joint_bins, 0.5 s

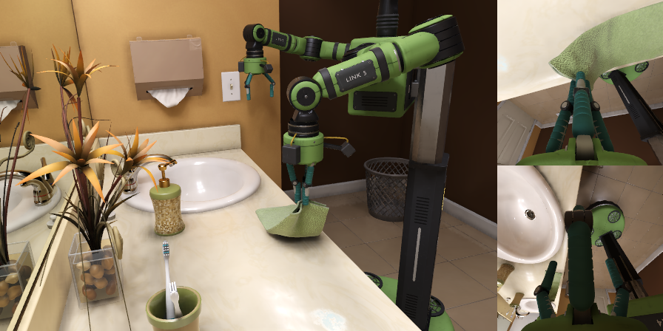R joints 96 3 -78 71 -89 103 -111, 496 42 1054, 0 0 -100, 0 -100 0, 102. L joints 71 138 -93 112 98 -71 26, 93 585 930, 1 -1 -100, 81 -58 1, 7. Torso joints 724. Camera -198 1319 1272, 48 -82 -32, -87 -49 -4

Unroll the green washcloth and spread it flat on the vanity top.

128 128 128 128 128 128 128 255 147 112 81 86 125 155 77 11 128
